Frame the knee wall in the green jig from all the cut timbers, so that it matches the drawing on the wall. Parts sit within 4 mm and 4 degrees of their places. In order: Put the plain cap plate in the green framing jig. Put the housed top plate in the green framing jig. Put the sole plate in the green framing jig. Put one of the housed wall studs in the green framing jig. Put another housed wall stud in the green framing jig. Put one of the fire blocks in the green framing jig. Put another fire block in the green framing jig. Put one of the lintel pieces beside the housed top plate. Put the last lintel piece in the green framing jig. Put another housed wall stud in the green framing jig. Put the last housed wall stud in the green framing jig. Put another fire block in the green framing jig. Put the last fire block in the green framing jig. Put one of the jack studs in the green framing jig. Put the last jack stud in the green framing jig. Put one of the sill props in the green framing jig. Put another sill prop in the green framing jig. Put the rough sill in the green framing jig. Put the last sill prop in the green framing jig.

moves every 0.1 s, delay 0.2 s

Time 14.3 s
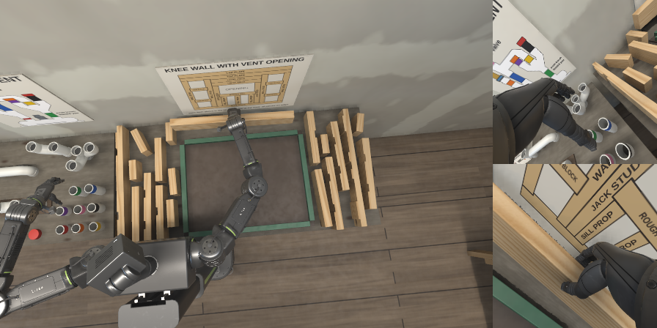C578 R482823375500600500485500599032t515519605i516563605m503563605r490562602l476560592e510782281 L302786277500600500510500401081t513510603i518411604m503410605r489410602l476412586e298736178

hold
hold
R499496498t498536484
hold
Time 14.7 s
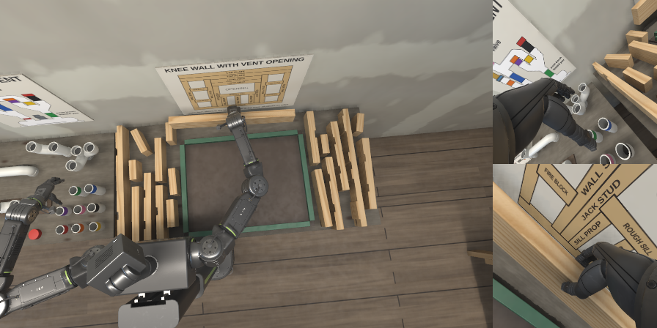C578 R482820375500600500485500599032t515519605i516563605m503563605r489562602l476560592e510781281 L302786277500600500510500401081t513510603i518411604m503410605r489410602l476412586e298736178

R502494493
R507489484
R514488471501499500500
R520492457e540498467
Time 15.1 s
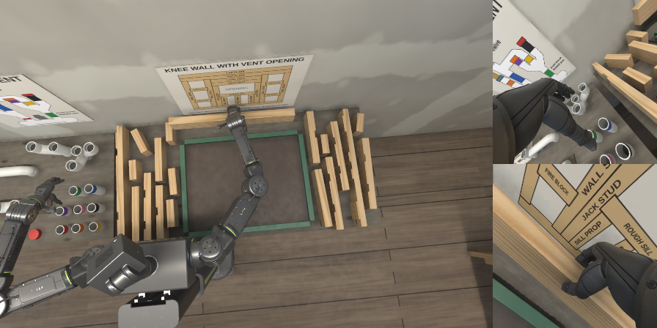C578 R482820375500600500485500599032t514519605i516563605m503563605r489562602l476560592e512781280 L302786277500600500510500401081t513510603i518411604m503410605r489410602l476412586e298736178

R524499447502499500500e546497458
R527505442502499500500e546494452
R525511446502498500500t498536484i501477494l501498499e540493452
R521517455502498500500e530493460
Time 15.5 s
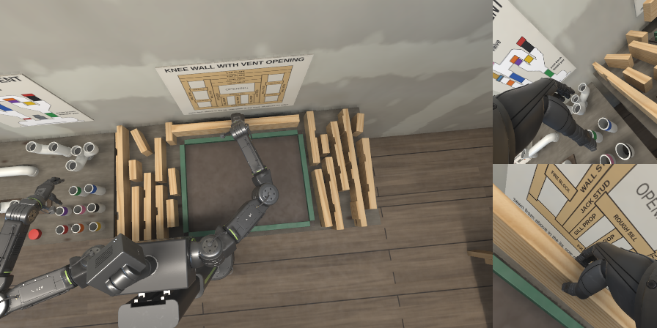C578 R488819363501600502484498599032t514519605i516563605m503563605r489562602l476560592e523781271 L302786277500600500510500401081t513510603i518411604m503410605r489410602l476412586e298736178

R515523468e519497471
R509527481e509502483
R504526490e502505494
R501519495i500480494m501490497l499497500e499505499
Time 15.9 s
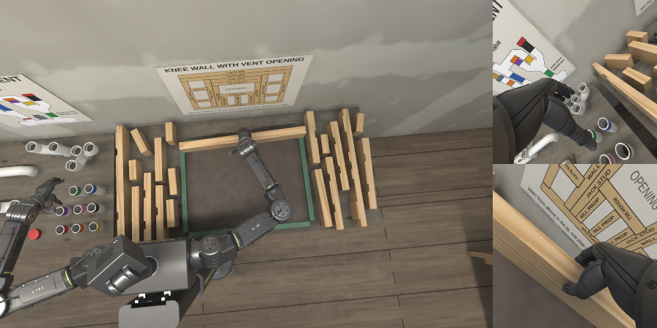C578 R496827347501600505482495598032t512518604i517562606m503563605r489562602l477562591e535780254 L302786277500600500510500401081t513510603i518411604m503410605r489410602l476412586e298736179

R499511497e498504501
Re499502501
hold
hold
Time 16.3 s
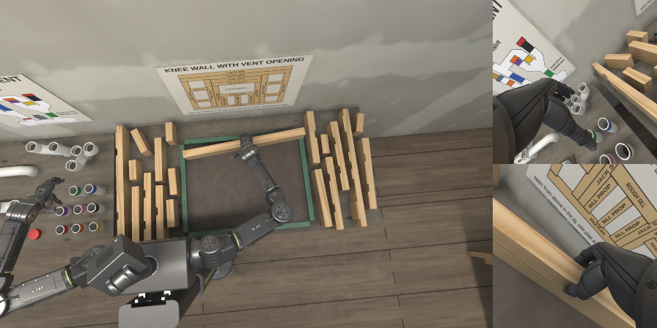C578 R496834345500600505482496598032t511518604i517562606m503563605r489563602l476562591e535781254 L302786277500600500510500401081t513510603i518411604m503410605r489410602l476412586e298736179

hold
Rt503537484r500496500l500496500
hold
hold
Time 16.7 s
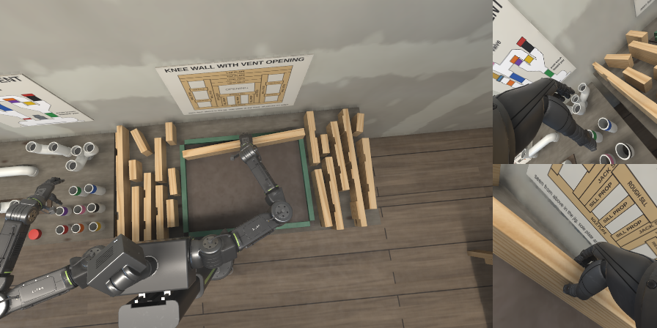C578 R496835345500600505482496598032t511518604i517562606m503563605r489563602l476562591e535781254 L302786277500600500510500401081t513510603i518411604m503410605r489410602l476412586e298736179

R499495498
hold
R499495498r500495499
hold
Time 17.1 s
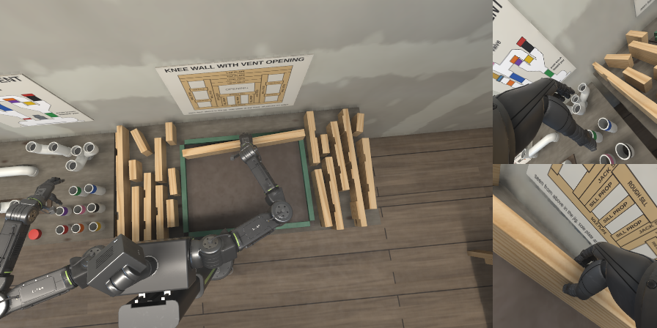C578 R496835345500600505482496598032t511518604i517562606m503563605r489563602l476562592e535781254 L302786277500600500510500401081t513510603i518411604m503410605r489410602l476412586e298736179

hold
R499494499501502500500
R499494500501504500500
R499493500502505500500
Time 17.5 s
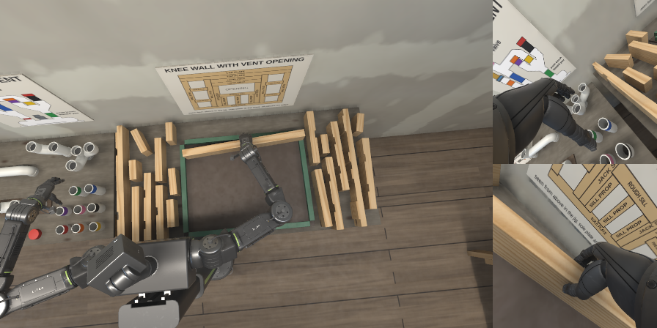C578 R496834345500600505482496598032t511518604i517562606m503562605r489562602l476562592e535781254 L302786277500600500510500401081t513510603i518411604m503410605r489410602l476412586e298736179

R498494500501504500500
R498498499501503500500
R497504499
R498508499
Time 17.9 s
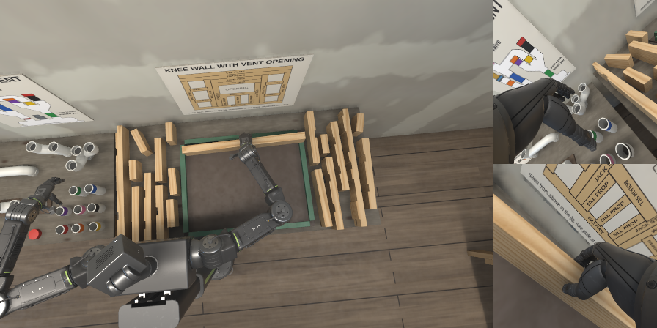C578 R496834346501600506487494599032t512518604i517562606m503562605r489562602l476561592e535782254 L302786277500600500510500401081t513510603i518411604m503410605r489410602l476412586e298736179

R498510500t503537484l499496500
R499510499
R499510499
R497505499
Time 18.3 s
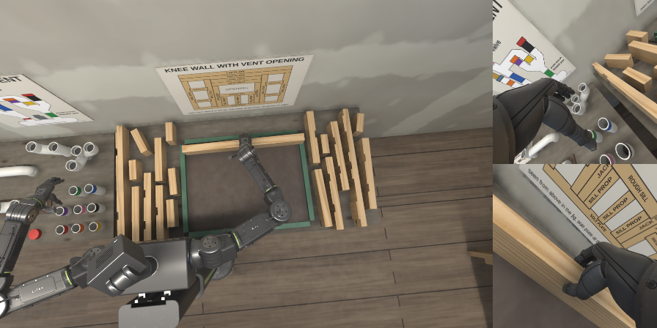C578 R495838346501600506488494599032t512518605i517562606m503562605r489562602l476561592e534784255 L302786277500600500510500401081t513510603i518411604m503410605r489410602l476412586e298736179

R495500500
R494497501
R493496501
R493496501
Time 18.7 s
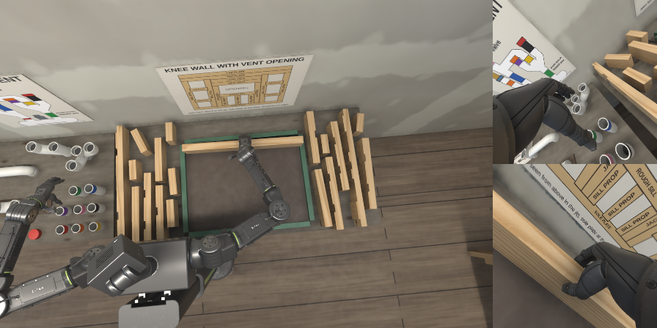C578 R495841346501600506488494599032t513518605i517562606m503562605r489562602l475560592e533785255 L302786277500600500510500401081t513510603i518411604m503410605r489410602l476412586e298736179

R494497500
R497499501500500501500
R498502501500500502500
R499504501500500503500
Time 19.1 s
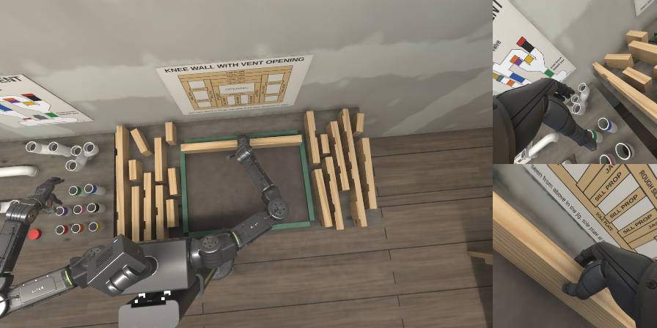C578 R493841347501600506489494599032t512518605i517562606m503562605r489562602l475560592e532786256 L302786277500600500510500401081t513510603i518411604m503410605r489410602l476412586e298736179

R500505501500500504500m500491498l501496500
R500505501500500504500
R500504501
R500502500500500502500
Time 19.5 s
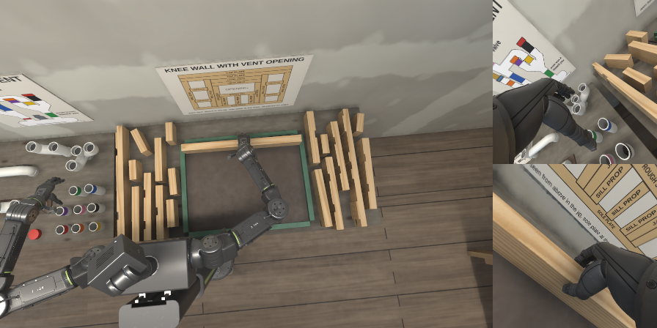C578 R493844348498600506489494599032t512518605i517562606m503562605r489562602l475561592e531787257 L302786277500600500510500401081t513510603i518411604m503410605r489410602l476412586e298736179

hold
hold
hold
R499497501
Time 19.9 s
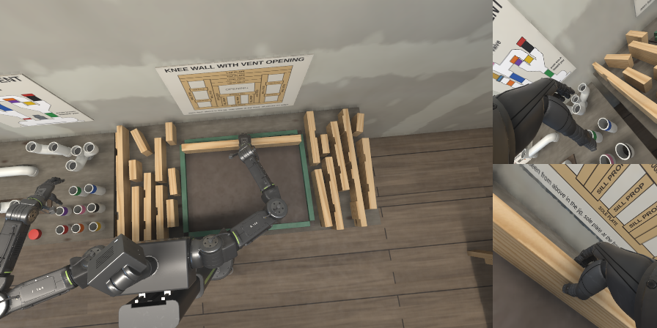C578 R494846349495600505489494599032t512518604i517562606m503562606r489562602l476561592e531788257 L302786277500600500510500401081t513510603i518411604m503410605r489410602l476412586e298736179

R500498505
R500498507
R500497506
R500497505
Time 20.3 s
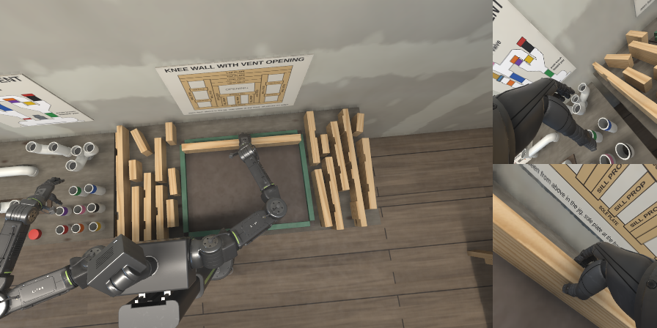C578 R494847351495600505488494599032t512518604i517562606m503562606r489562602l476561592e530789258 L302786277500600500510500401081t513510603i518411604m503410605r489410602l476412586e298736179

R499497504
R499497504
R499497503
R500497503499500500500
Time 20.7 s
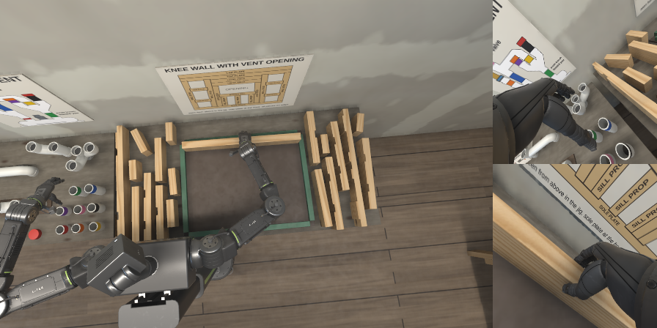C578 R494847353495600505488494599032t512517605i517562606m503562606r489562602l476561592e528790260 L302786277500600500510500401081t513510603i518411604m503410605r489410602l476412586e298736179

R500497502498501500500
R499497502496501500500
R499498502496501500500
hold
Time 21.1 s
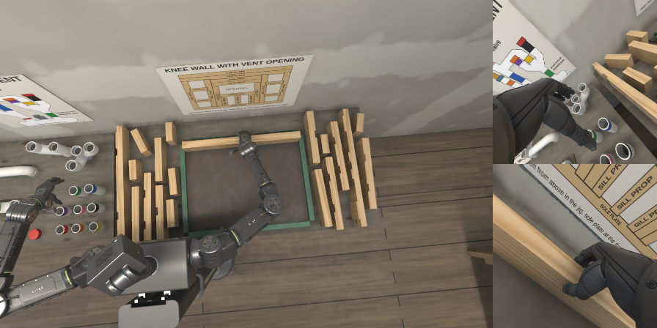C578 R494848354495600503489496599032t512517604i517562606m503562606r489562602l476561592e527790261 L302786277500600500510500401081t513510603i518411604m503410605r489410602l476412586e298736179

hold
Rt504537484m501491497l501496499
R500496499500500499500
hold
hold
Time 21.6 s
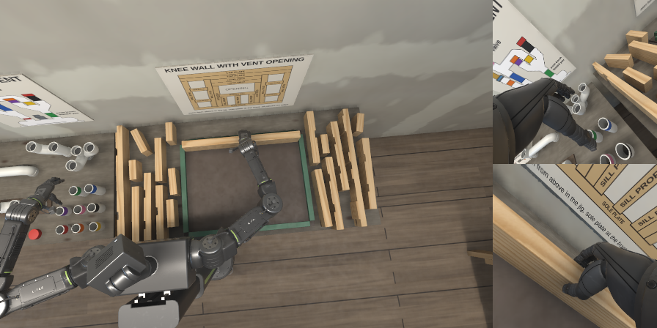C578 R494848354495600500489500599032t512518604i517562606m504562606r489562602l476561592e526790263 L302786277500600500510500401081t513510603i518411604m503410605r489410602l476412586e298736179

hold
R500499498t502520495i500490498m500495499r500497499l500498500
Rt500501500i500499500m500499500r500499500l501500500
Rt500499500i500501500m500501500r500501500l500501500
R500499499t500499500i500502500m500502500r500502500l500502500
Rt500499500i500502500m500502500r500503500l500503500
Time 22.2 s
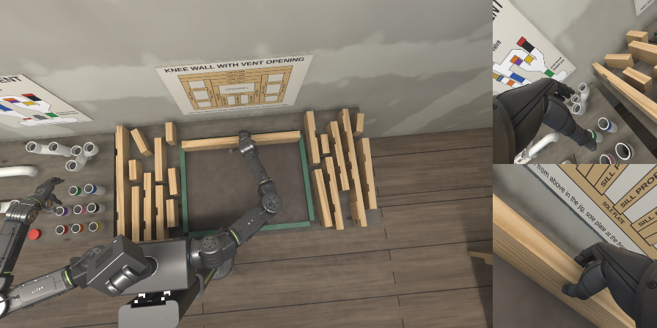C578 R494848354495600500488500599035t512515605i518563606m504563606r489563602l477562592e526790263 L302786277500600500510500401081t513510603i518411604m503410605r489410602l476412586e298736179

Rt500498500i500502500m500503500r500503500l500503500
Rt500492499i500507499m500507499r500508500l500506500
Rl500507500
Rt501496500i500503500m500503500r500503500
Rm500499500r501499500
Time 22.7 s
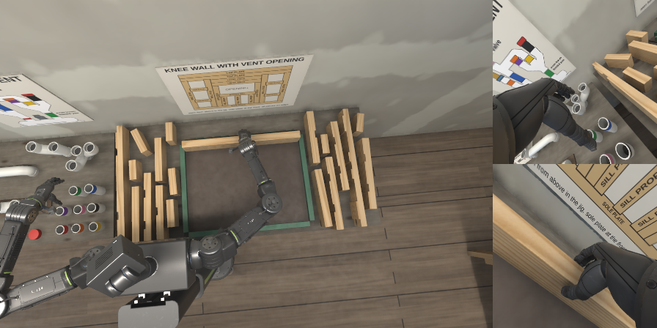C578 R494848354495600500489500599043t512512605i518567606m504568606r489568602l477567592e526790263 L302786276500600500510500401081t513510603i518411604m503410605r489410602l476412586e298736179

Ri500499500
R500498499t500501500i500499500m500499500
R500496499
R500492499
R500487499
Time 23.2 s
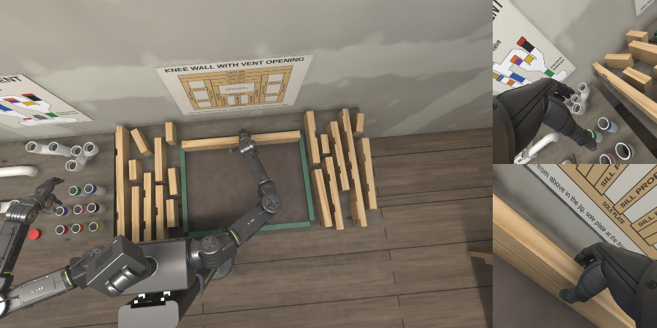C578 R494848354495600500489500599049t513508605i518570605m504570605r490570602l477572592e526790263 L302786277500600500510500401081t513510603i518411604m503410605r489410602l476412586e298736179

R500483499
R500476499500500499500
R500467499500500498500e506485500
R502461495500499497500
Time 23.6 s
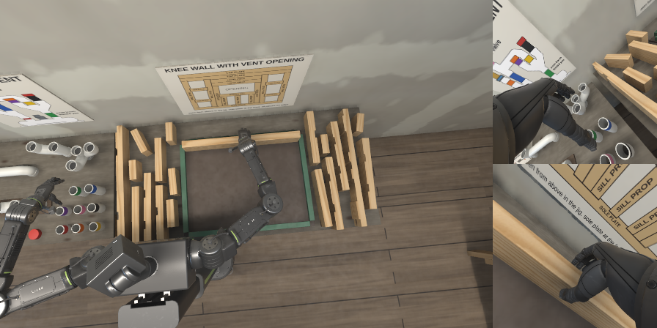C578 R493844354495600500489500599048t513509604i518570605m504570605r490570602l477572592e527788263 L302786277500600500510500401081t513510603i518411604m503410605r489410602l476412586e298736179

R504457489500497496500
R508459478501494497500
R514464465500491498500
R518469454500488499500
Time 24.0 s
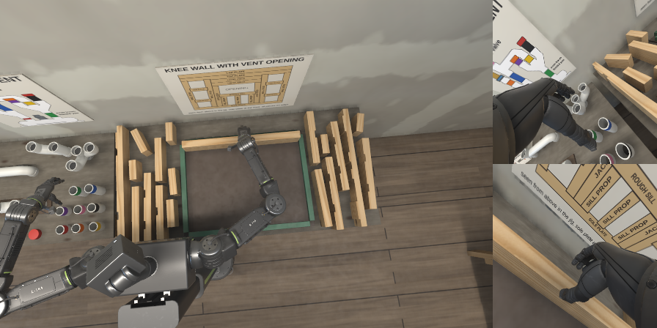C578 R494830352499600500487500599048t513509604i518570605m504570605r490570602l477572592e531781260 L302787277500600500510500401081t513510603i518411604m503410605r489410602l476412586e298736179

R519472447500486500500
R519474443499485500500
R520475442499485500500
R520476442499485500500
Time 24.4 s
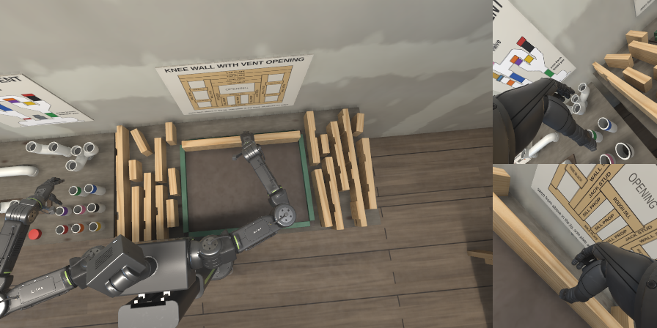C578 R499821339501600501475499597048t513509604i518570605m504570605r490570602l477572592e539774250 L302786276500600500510500401081t513510603i518411604m503410605r489410602l476412586e298736179

R520476443499486501500
R520475445499486501500
R520476448499486501500e500460450
R518479456499488501500e497470458
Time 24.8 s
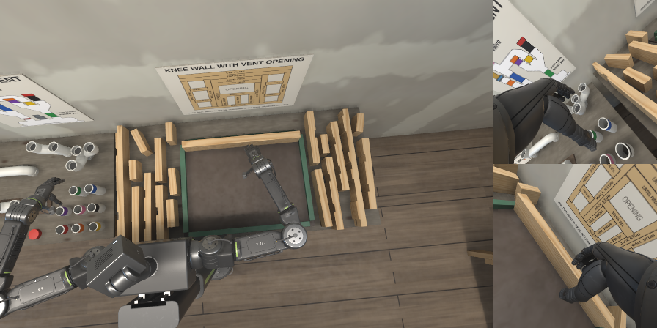C578 R507811317501600502457499590048t513509604i518570605m504570605r490570602l477572592e546754226 L302786276500600500510500401081t513510603i518411604m503410605r489410602l476412586e298736179

R513485467499491501500e497483468
R508491479e497489481
Re499497490
R502499496499499500500
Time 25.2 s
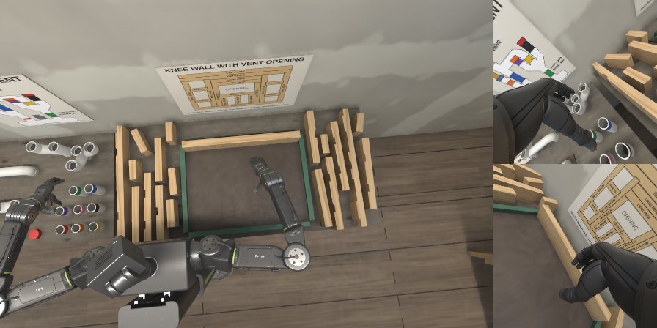C578 R512805303501600501445499584048t513509604i518570605m504570605r490570602l477572592e545746214 L302786276500600500510500401081t513510603i518411604m503410605r489410602l476412586e298736179

hold
hold
hold
hold
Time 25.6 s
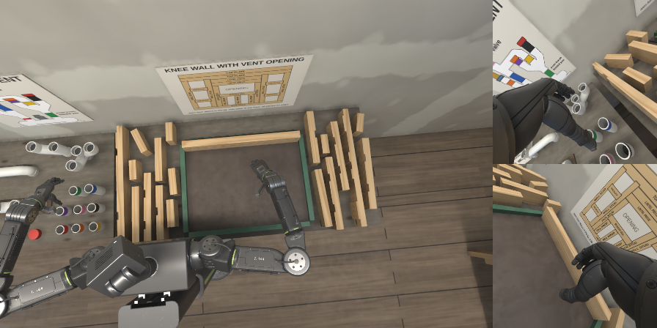C578 R513804302500600500444500583048t513509604i518570605m504570605r490570602l477572592e545746213 L302786276500600500510500401081t513510603i518411604m503410605r489410602l476412586e298736179

hold
hold
R501500500
hold
hold
R500500499
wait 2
L500501499500501500500
L501506500499504499500e497506502
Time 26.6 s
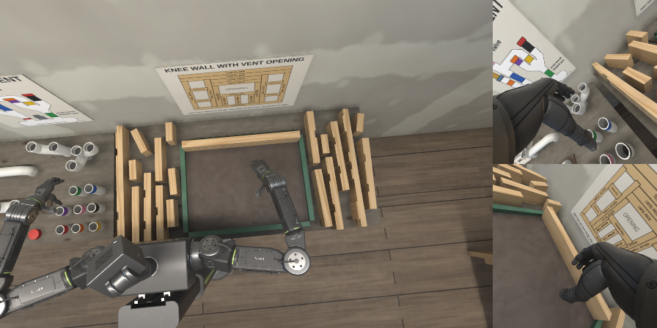C578 R513804302500600500444500583048t513509604i518570605m504570605r490570602l477572592e545746213 L302786276500600500510500401081t513510603i518411604m503410605r489410602l476412586e298736179

L504516502498509497500e492517507
L509528505496517495500e486529513
L516540509495527494500e482539522
L526548514496537494500e481544533
